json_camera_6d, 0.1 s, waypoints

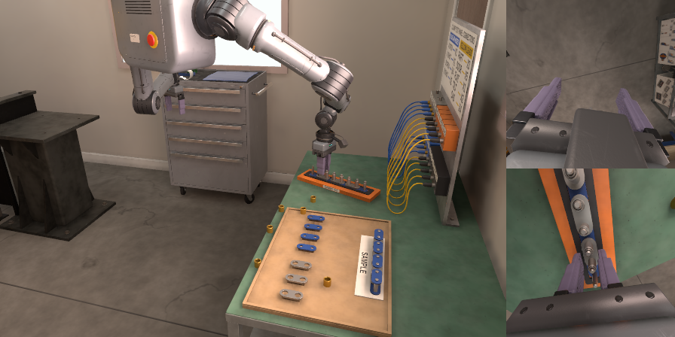R 272 4 1544, 3 91 41, -65 33 -69, 26. L -383 -290 1970, 3 91 41, 73 26 -63, 94. Base. Camera 1539, -2 -91 -41
{"right": {"position": [0.272, 0.004, 1.544], "rotation": [0.762, 0.249, -0.598, -0.648, 0.329, -0.688], "gripper": 0.026}, "left": {"position": [-0.383, -0.290, 1.970], "rotation": [0.679, -0.316, 0.663, 0.734, 0.261, -0.627], "gripper": 0.094}, "base": [0.000, 0.000, 0.000]}

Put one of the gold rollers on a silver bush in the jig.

{"right": {"position": [0.259, -0.007, 1.506], "rotation": [0.761, 0.249, -0.599, -0.649, 0.321, -0.690], "gripper": 0.032}, "left": {"position": [-0.383, -0.290, 1.969], "rotation": [0.679, -0.315, 0.663, 0.734, 0.261, -0.627], "gripper": 0.094}, "base": [0.000, 0.000, 0.000]}
